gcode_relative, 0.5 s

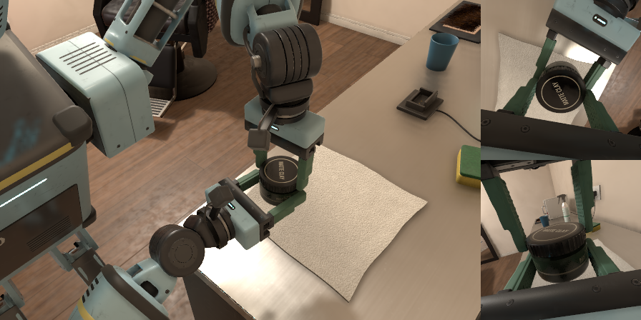R 398 365 130, 18 98 0, 98 -18 0, 71. L 398 361 167, -1 -1 -100, -100 -5 1, 71. Camera 680 -2 631, -52 50 -69, 73 68 -5

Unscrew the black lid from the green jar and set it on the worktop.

T1 G91 G1 X-0.5 Y-0.1 Z-0.1 A0.0 B0.0 C0.0 S61.1
T2 G91 G1 X-0.1 Y-0.7 Z4.1 A0.3 B0.2 C35.7 S60.9
